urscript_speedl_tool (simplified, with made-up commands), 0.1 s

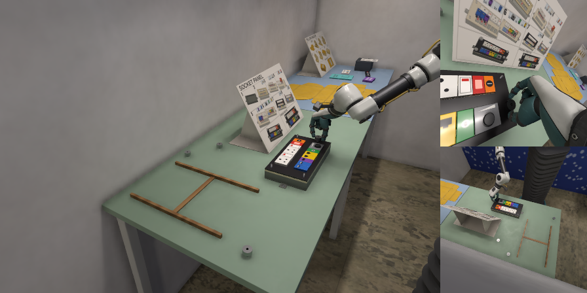R 369 531 1015, 0 100 0, -29 0 96, 14, tips 6 26 125, 24 66 125, 7 45 70, -10 41 63, -21 40 57. Base. Camera 599, -2 48 87, 100 4 0

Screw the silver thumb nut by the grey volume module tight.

speedl(in_tool([0.000, 0.000, 0.000, 0.00, 0.00, 0.00]), a=5)
rq_move(239)
set_thumb([-0.015, 0.012, 0.001])
set_index([0.016, -0.012, 0.002])
set_middle([0.000, 0.000, 0.000])
set_ring([0.000, 0.000, 0.000])
set_little([0.000, 0.000, 0.000])
set_base([0.000, 0.000, 0.00])
